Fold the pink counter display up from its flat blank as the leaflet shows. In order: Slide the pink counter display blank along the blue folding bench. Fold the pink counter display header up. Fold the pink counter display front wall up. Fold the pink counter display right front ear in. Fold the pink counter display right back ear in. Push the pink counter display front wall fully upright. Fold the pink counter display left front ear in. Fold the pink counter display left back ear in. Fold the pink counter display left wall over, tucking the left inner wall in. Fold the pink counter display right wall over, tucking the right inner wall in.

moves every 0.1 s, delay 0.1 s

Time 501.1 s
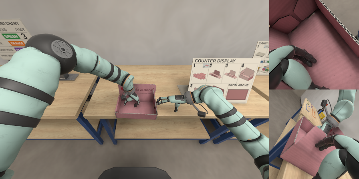C544 R540609329474596508408473527081t513484600i517591603m504594603e612597265 L489624343459591493411458483059t512497604i518426605m503424605e448525306 E500537

R490497504499496497500t501520504i500484503m500489502
R490498504499497496500t501532504i500478503m500485503 Li501484497m499499501
R490499504499497496500t500496499i501510497m500504500
R491499503499497496500i500517496m500512499
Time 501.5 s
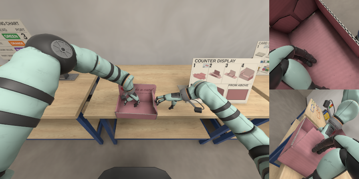C544 R537608330478597505405478523059t513506605i518575606m503580605e610595271 L489624343459591493411458483060t512497604i518425606m503424605e448525306 E500537

Ri500518496m500517497
R497499501i500511496m500512497
Ri500506497 Li501483497
Ri500502499
